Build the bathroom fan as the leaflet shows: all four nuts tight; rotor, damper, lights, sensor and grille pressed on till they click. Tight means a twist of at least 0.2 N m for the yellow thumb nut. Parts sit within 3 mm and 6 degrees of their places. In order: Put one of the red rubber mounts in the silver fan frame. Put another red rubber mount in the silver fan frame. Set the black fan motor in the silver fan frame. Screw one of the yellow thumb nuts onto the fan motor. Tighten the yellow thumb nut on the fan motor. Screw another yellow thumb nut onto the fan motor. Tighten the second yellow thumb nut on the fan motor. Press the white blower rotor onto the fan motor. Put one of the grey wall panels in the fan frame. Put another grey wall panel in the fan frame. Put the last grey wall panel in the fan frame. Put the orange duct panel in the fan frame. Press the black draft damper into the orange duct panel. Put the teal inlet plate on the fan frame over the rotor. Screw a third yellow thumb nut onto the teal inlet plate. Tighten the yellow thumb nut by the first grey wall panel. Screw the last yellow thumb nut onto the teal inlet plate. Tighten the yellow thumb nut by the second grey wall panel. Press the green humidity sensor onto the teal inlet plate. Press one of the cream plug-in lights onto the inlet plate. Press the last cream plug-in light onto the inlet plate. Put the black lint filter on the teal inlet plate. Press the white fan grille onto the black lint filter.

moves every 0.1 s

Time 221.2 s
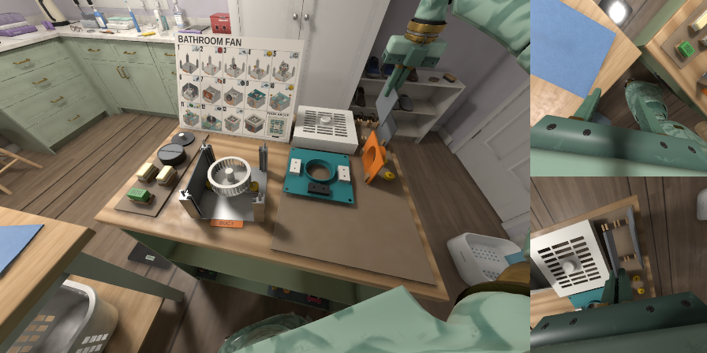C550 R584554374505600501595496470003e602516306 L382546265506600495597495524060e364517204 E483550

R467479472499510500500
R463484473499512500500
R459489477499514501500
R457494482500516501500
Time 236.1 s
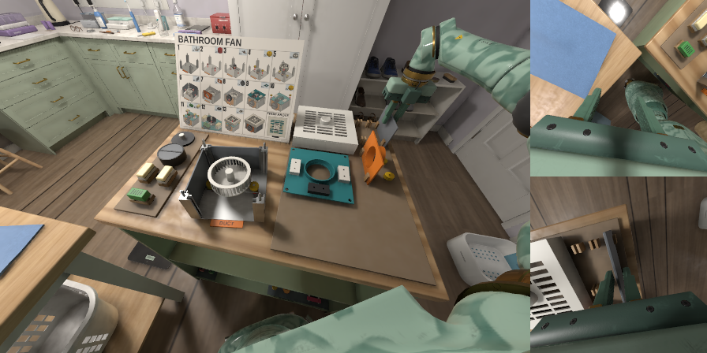C550 R601580379504600500597496478017e603527306 L382546265506600495597495524060e364518204 E483550

hold
hold
hold
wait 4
R500496500
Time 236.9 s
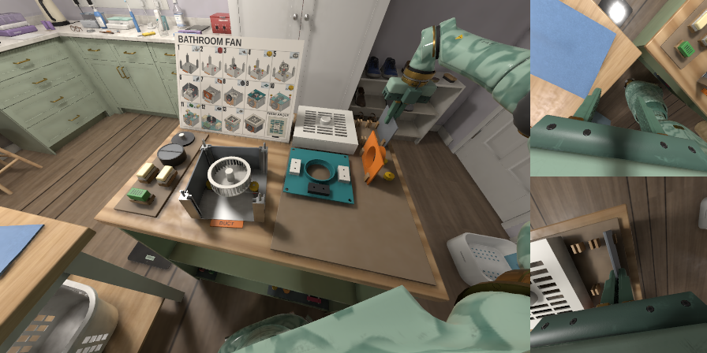C550 R601580379504600500597496478003e603527306 L382546265506600495597495524060e364518204 E483550

R500492500
R500485500
R500477500
R500468499
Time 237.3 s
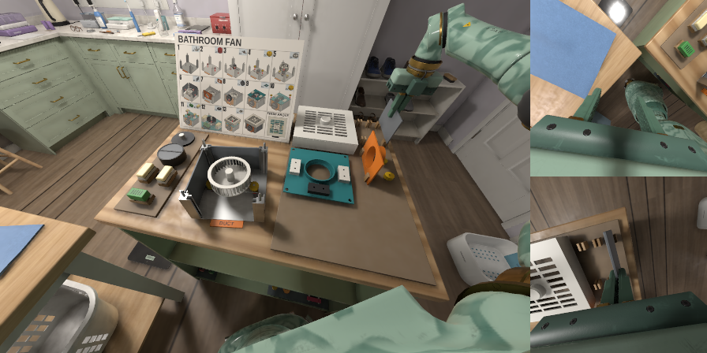C550 R601574380504600500597496478003e603524307 L382546265506600495597495524060e364518204 E483550

R500461497
R496458493
R490458488
R483464481
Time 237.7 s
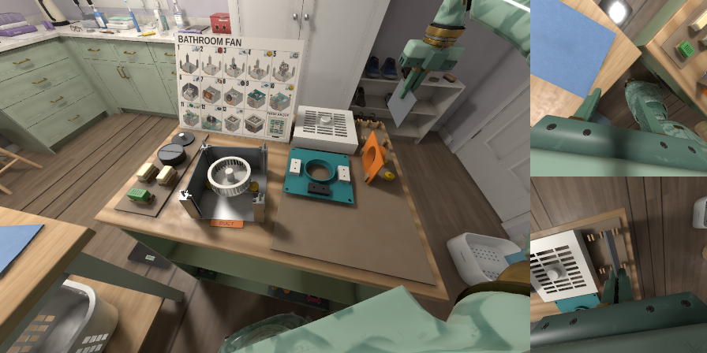C550 R598555376504600501597496478003e603516305 L382546265506600495597495524060e364518204 E483550

R476470476
R469480474499499500500
R463489474499498500500
R459496476
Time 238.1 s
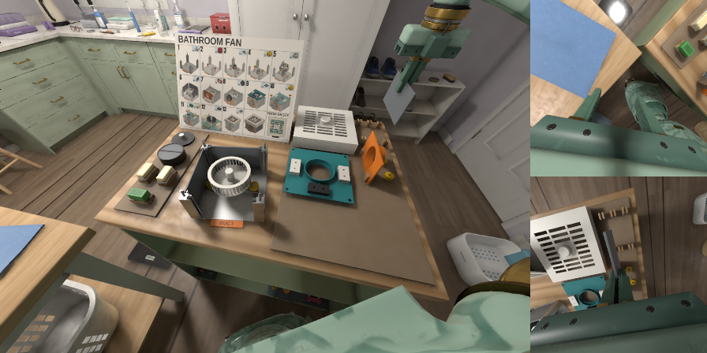C550 R584548366505600501598495480003e608513300 L382546265506600495597495524060e364518204 E483550

R457499477500498501500
R456500477499498501500
R456501476499498501500
R456501476499498501500
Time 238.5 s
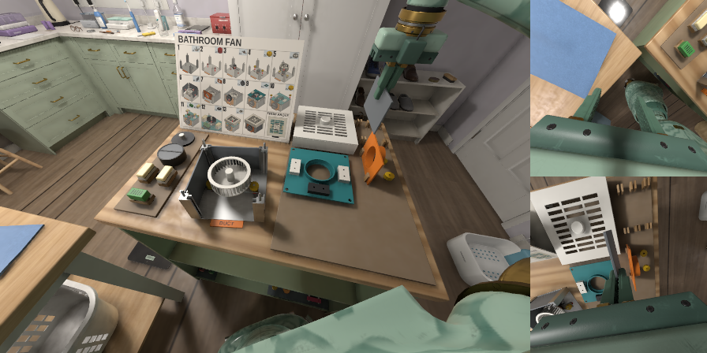C550 R566548356505600501598495482003e608514300 L382546265506600495597495524060e364518204 E483550

R458502476500498501500
R458500477500498501500
R458499477499498500500
R457498478499498500500
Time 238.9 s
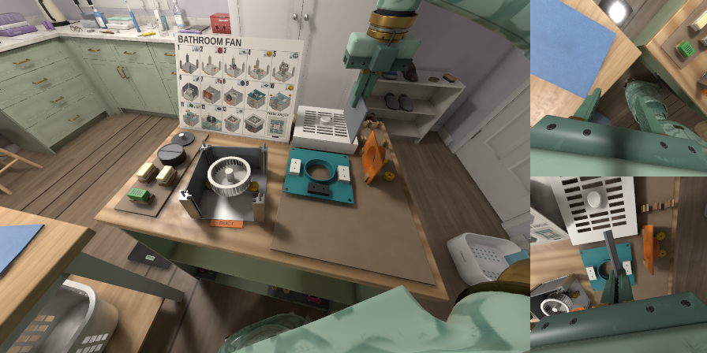C550 R551548348505600501599495485003e604513303 L382546265506600495597495524060e364518204 E483550

R458498478500498501500
R458498477500498501500
R458499476499498501500
R458500477499498500500
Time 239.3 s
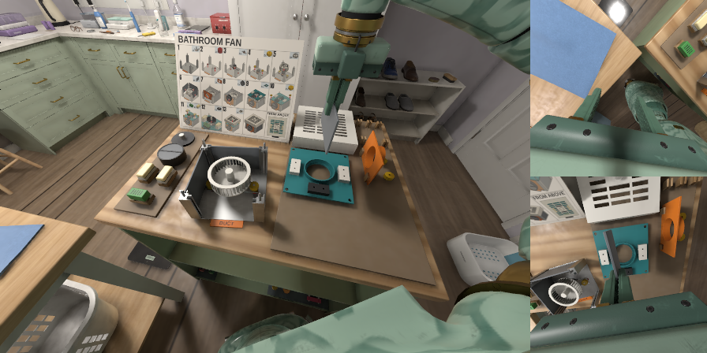C550 R531548337505600501599495488003e596512308 L382546265506600495597495524060e364518204 E483550

R458501478500497501500
R458501478
R458501477500498501500
R458500477500498500500
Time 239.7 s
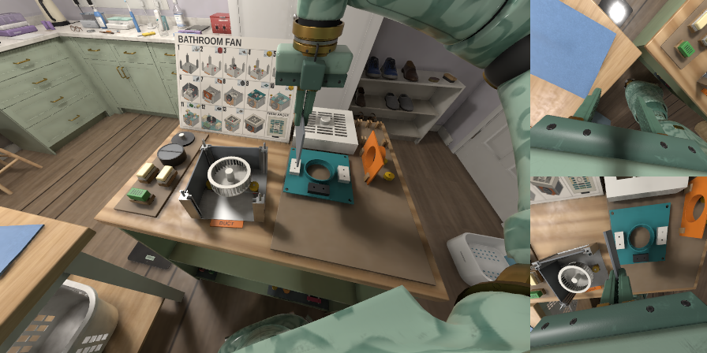C550 R514548328504600501599496491003e584512314 L382546265506600495597495524060e364518204 E483550

R457500477500498500500
R460502479499498501500
R465506482499498501500
R477513488
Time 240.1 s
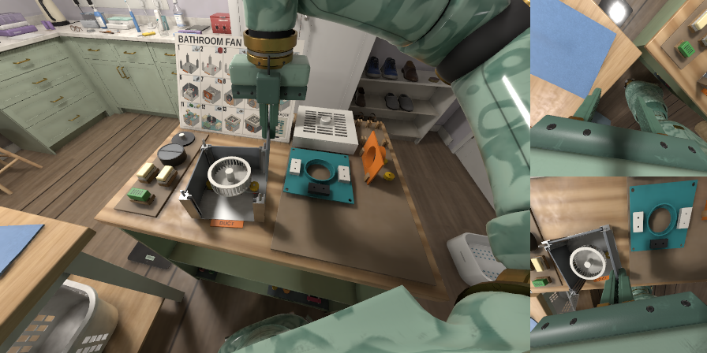C550 R498550320505600501600495494003e569512318 L382546265506600495597495524060e364518204 E483550

R488519493
R497516497
R500510499
R501505500
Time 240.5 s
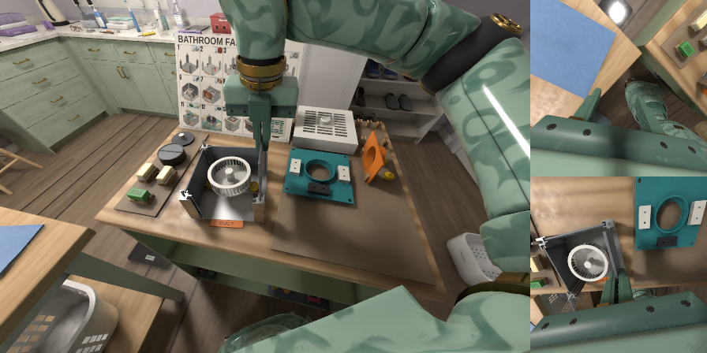C550 R496556319504600501600496494003e567516320 L382546265506600495597495524060e364518204 E483550

hold
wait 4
R501499499
hold
hold
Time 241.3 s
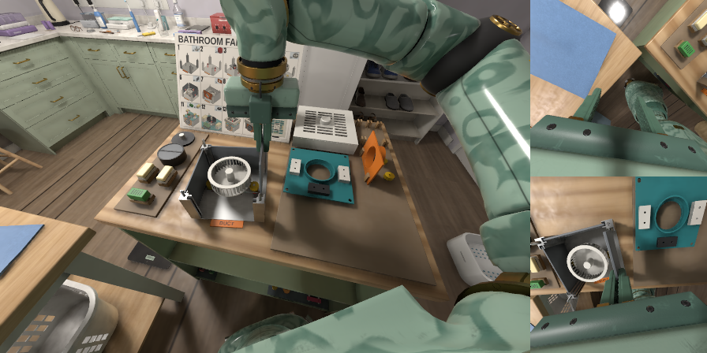C550 R496556319504600501600496494003e567517320 L382546265506600495597495524060e364518204 E483550

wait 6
R501502500
R501504500
R501506500
R500507500
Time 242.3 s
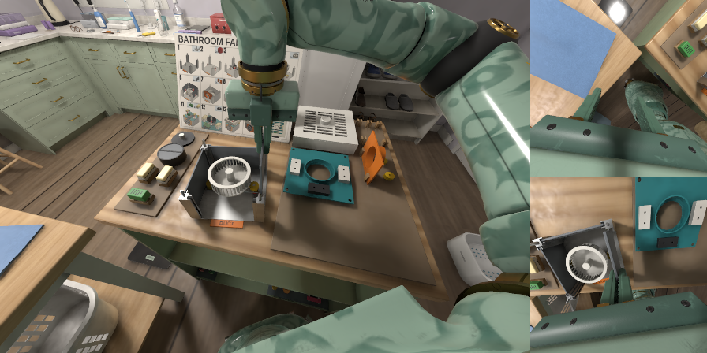C550 R496558319504600501600496494003e568518320 L382546265506600495597495524060e364518204 E483550

R500508500
R500507500
R500506500
R500505500501500500500
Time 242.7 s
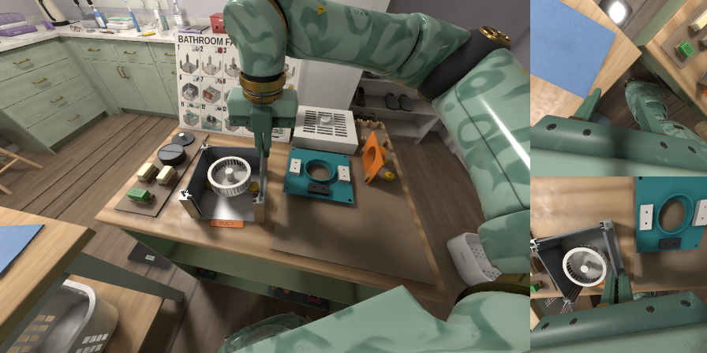C550 R496561320504600501600496494003e568520320 L382546265506600495597495524060e364518204 E483550

R500503499
hold
R500500500
hold
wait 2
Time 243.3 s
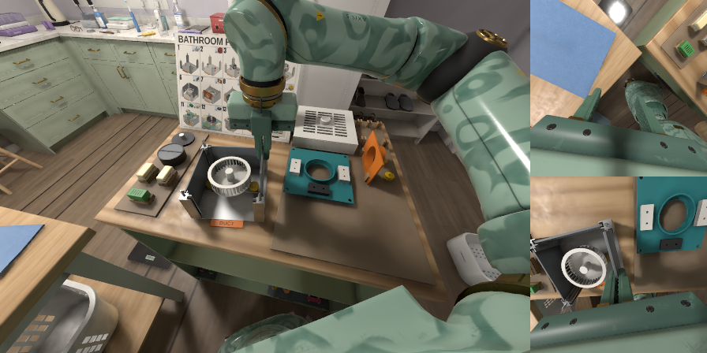C550 R496562320504600501600496494003e568520321 L382546265506600495597495524060e364518204 E483550

R500502500
R500505500
R501508500
R501510500
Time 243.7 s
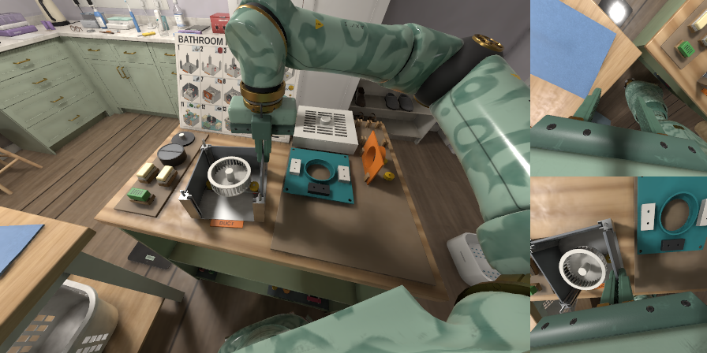C550 R496564320504600501600496494003e568522321 L382546265506600495597495524060e364518204 E483550

R500511500
R500512500
R500513500
R500512500
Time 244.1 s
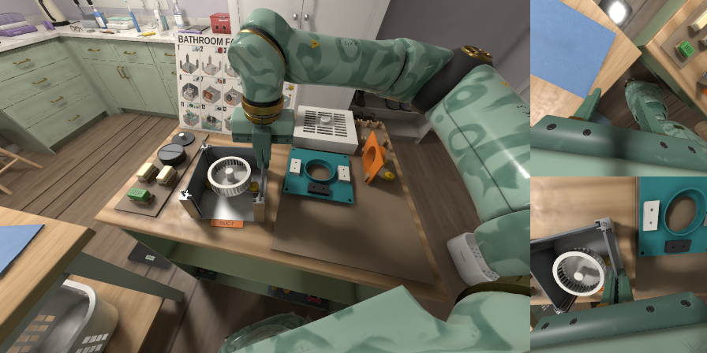C550 R496570320504600501600496494003e568525321 L382546265506600495597495524060e364518204 E483550

R501510500
R501507500
hold
hold
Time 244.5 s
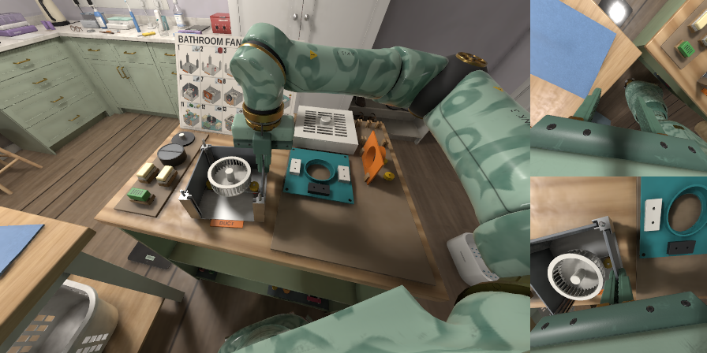C550 R497573320504600501600496494003e569527321 L382546265506600495597495524060e364518204 E483550

R500500500
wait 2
R500502500
R500506500
R500509500
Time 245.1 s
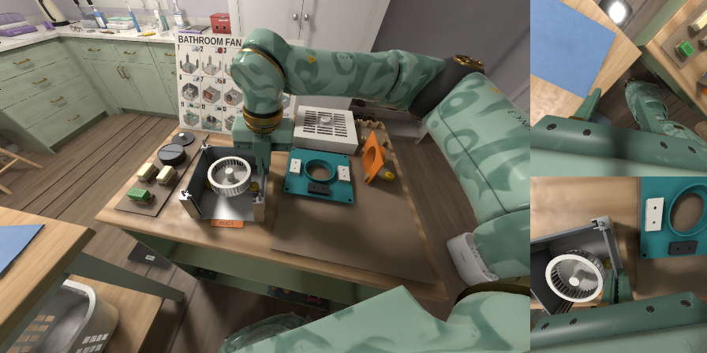C550 R496574320504600501600496494003e569528321 L382546265506600495597495524060e364518204 E483550

R500510500
R500510500
R500510500
R500509500
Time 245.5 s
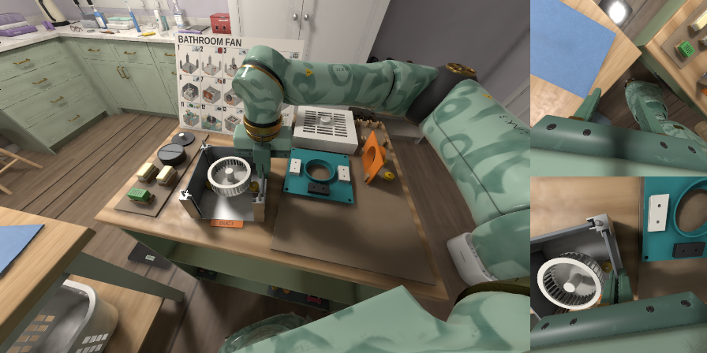C550 R496579320504600501600496494003e569530321 L382546265506600495597495524060e364518204 E483550

R500507500
hold
hold
hold
R500500500500500500514
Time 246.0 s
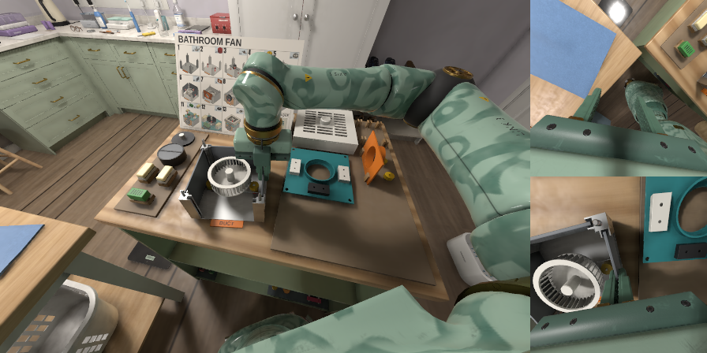C550 R496580320504600501600496494003e569531321 L382546265506600495597495524060e364518204 E483550

R500500500500500500511
hold
hold
hold
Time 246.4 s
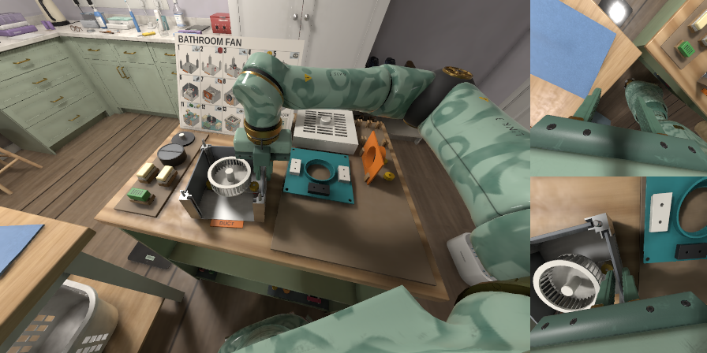C550 R496580320504600501600496494014e569531321 L382546265506600495597495524060e364518204 E483550

hold
R500496499
R501492499
R501486499
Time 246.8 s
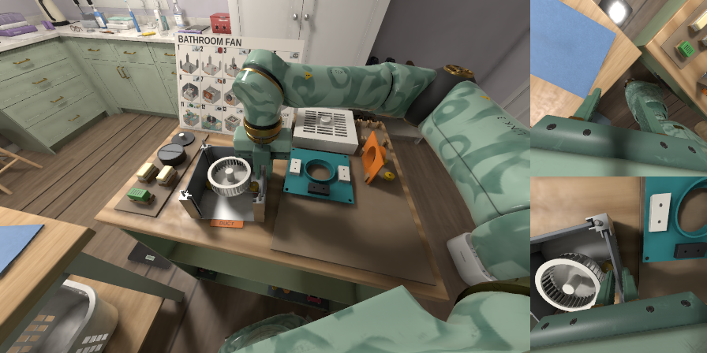C550 R496579319504600501600496494014e569531321 L382546265506600495597495524060e364518204 E483550

R501480500
R501471500
R503465500
R511464503
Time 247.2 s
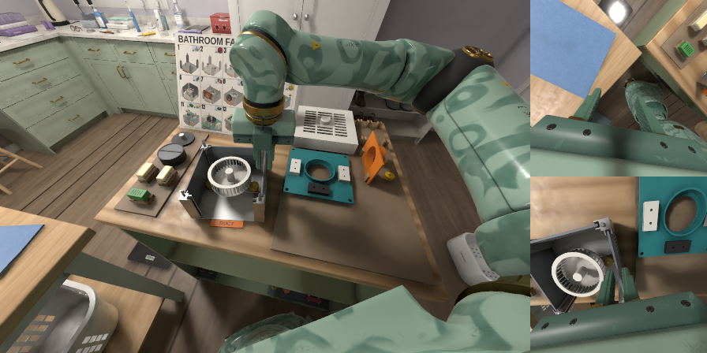C550 R497570320504600501600496494014e569524321 L382546265506600495597495524060e364518204 E483550

R521469508500501500500
R531480513500502500500
R537490516500502500500
R539497517500502500500
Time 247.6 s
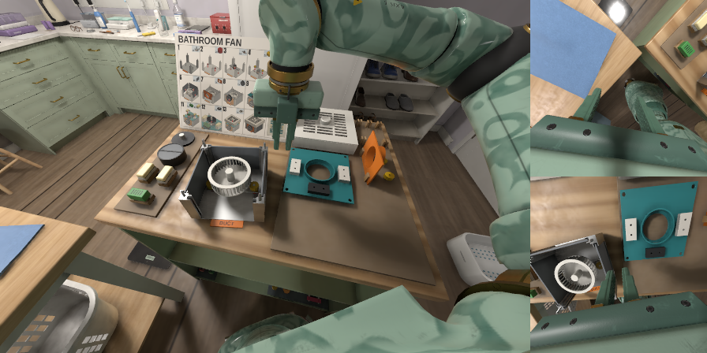C550 R509559325504600501600496492014e580518317 L382546265506600495597495524060e364518204 E483550

R540499517500502500504
R542500516500503499500
R542500516500503499497
R541500517
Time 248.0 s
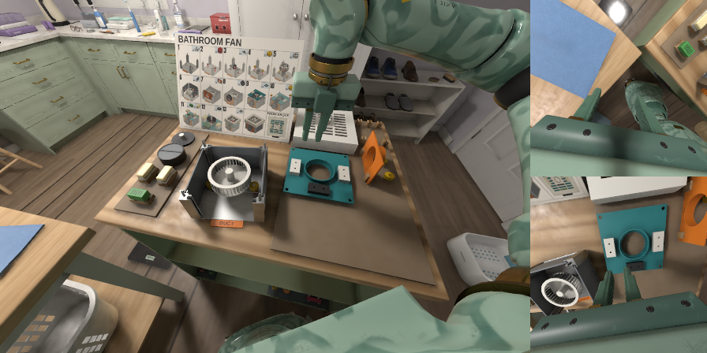C550 R526559332504600501599496488015e594519311 L382546265506600495597495524060e364518204 E483550

R540500517500502500500
R540500516500503500500
R541500516
R541500516500502499500
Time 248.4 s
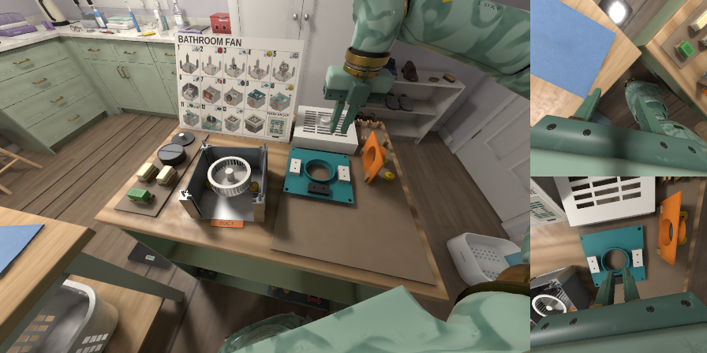C550 R543559339503600500599497485015e605520304 L382546265506600495597495524060e364518204 E483550

R540499517500502499505
R539499517500503499500
R540500517
R540500516501502499497
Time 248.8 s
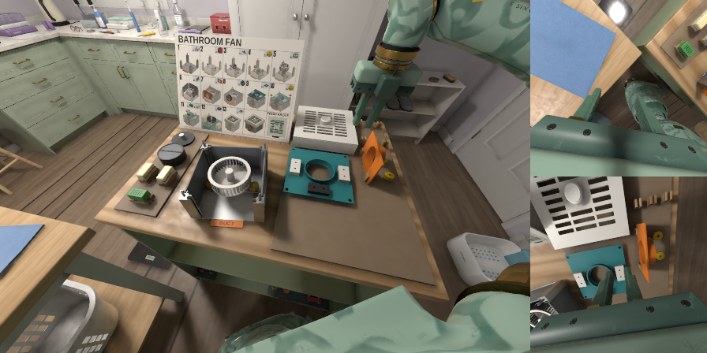C550 R558559345504600500598496482020e612521298 L382546265506600495597495524060e364518204 E483550

R540500516501503500500
R536507514
R530515512500502499500
R518520508
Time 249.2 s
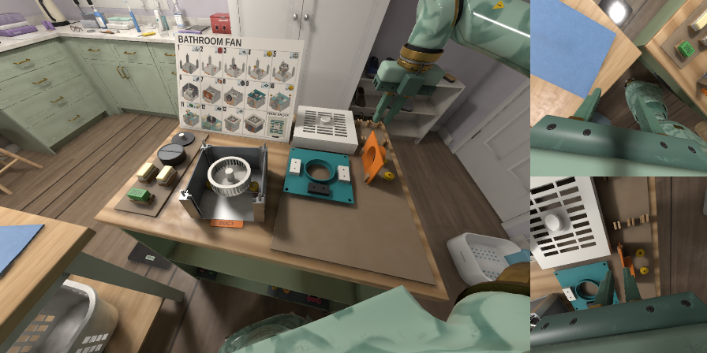C550 R574561352503600500598497479017e616523294 L382546265506600495597495524060e364518204 E483550

R507520504
R501515500501500500504
R499509499
R499504499500500500497
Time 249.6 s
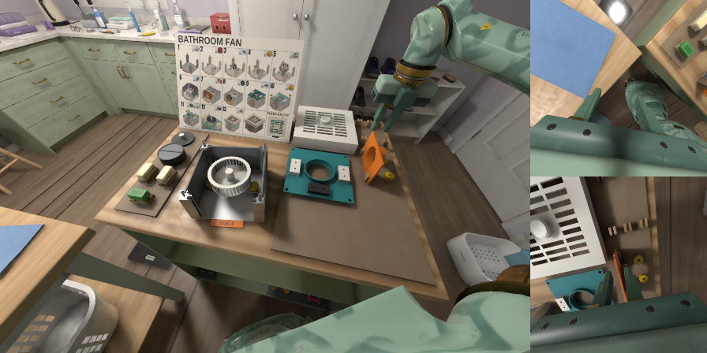C550 R577569353504600501598496479021e617525293 L382546265506600495597495524060e364518204 E483550

hold
R500500500
hold
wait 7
R500502499
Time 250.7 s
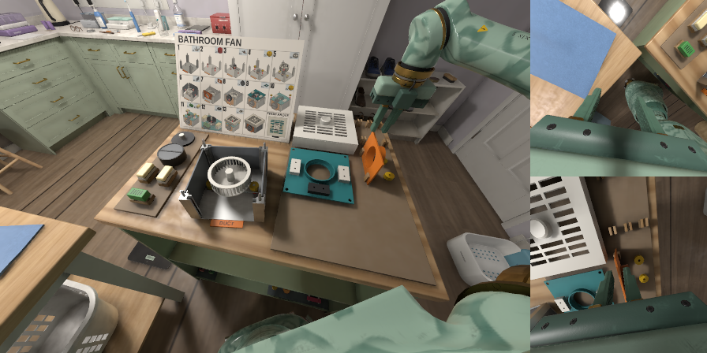C550 R577569353504600500598496478018e617525294 L382546265506600495597495524060e364518204 E483550

R499506500
R499511500
R498515500
R499518499
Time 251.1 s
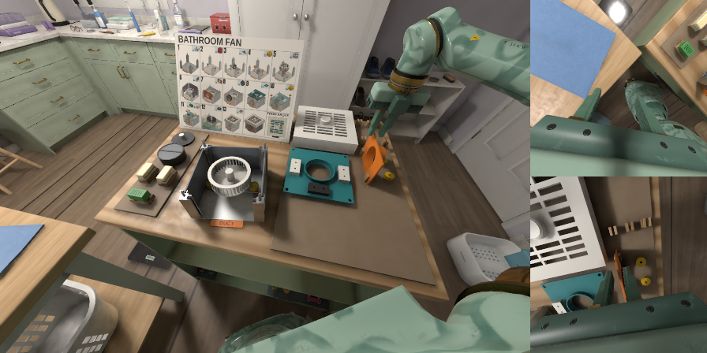C550 R576574354504600500598496478018e617527294 L382546265506600495597495524060e364518204 E483550

R500517499
R501513500
R500508500
R500504500
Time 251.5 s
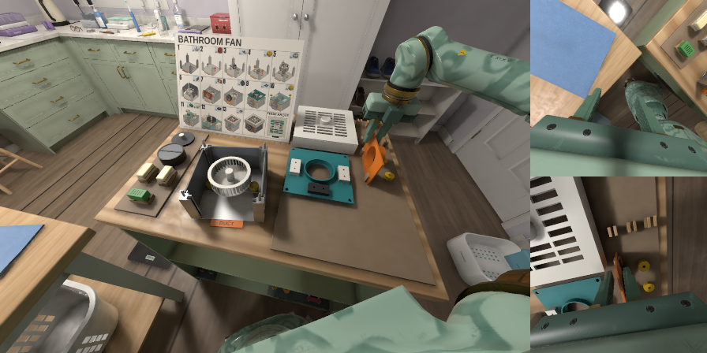C550 R576580354504600500598496478018e617529294 L382546265506600495597495524060e364518204 E483550

hold
hold
hold
R500499499500500500482
hold
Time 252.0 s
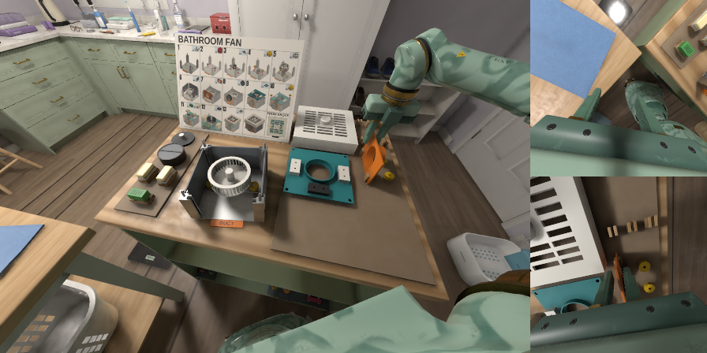C550 R576580354504600500598496478018e617529294 L382546265506600495597495524060e364518204 E483550

hold
hold
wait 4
R500497500
R500492500
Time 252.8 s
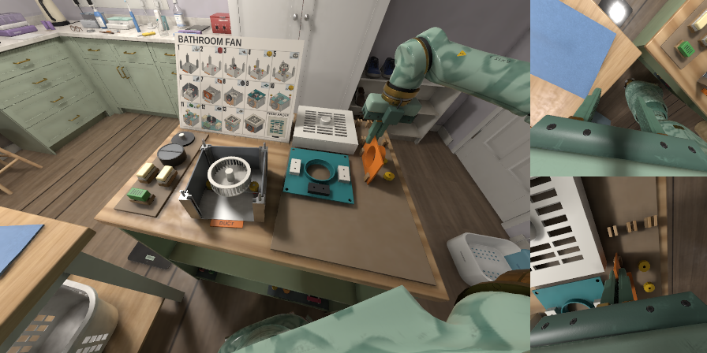C550 R576579354504600500598496478003e617529294 L382546265506600495597495524060e364518204 E483550

R500485500
R499479500
R497471499
R494465497500501500500
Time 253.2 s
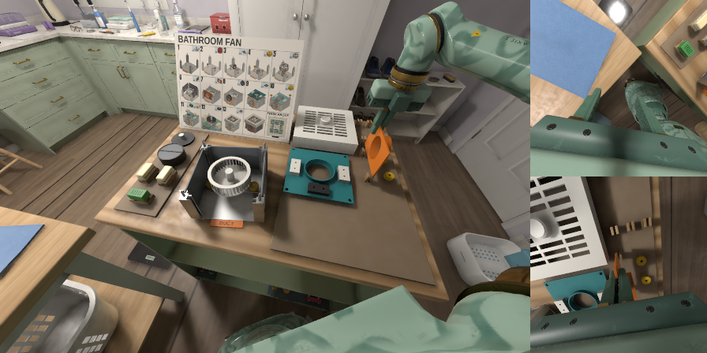C550 R575571354504600500598496479003e616526294 L382546265506600495597495524060e364518204 E483550

R487464492500506500500
R481466487500511500500
R476471483500515500500
R473474481499516500500
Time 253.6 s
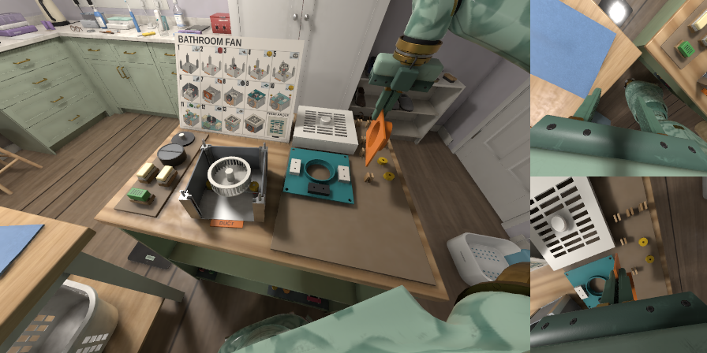C550 R568557349504600500594496465003e614522296 L382546265506600495597495524060e364518204 E483550

R471477479499516500500
R469480478499516500500e490488507
R466485477500516500500
R464490476500517500500
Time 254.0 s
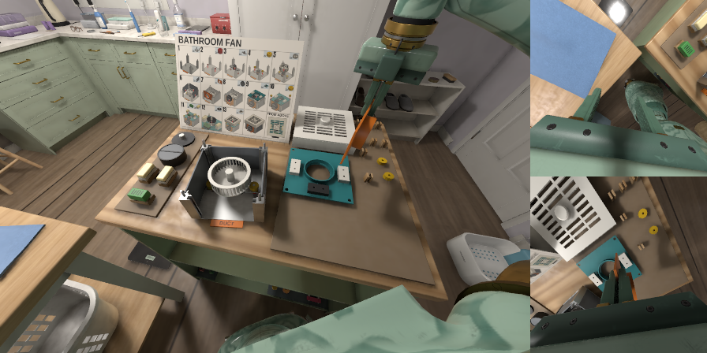C550 R553549339505600499581496441003e610518299 L382546265506600495597495524060e364518204 E483550

R463495476500517501500
R463498477499516501500
R463500476499516501500
R464500476499516501500
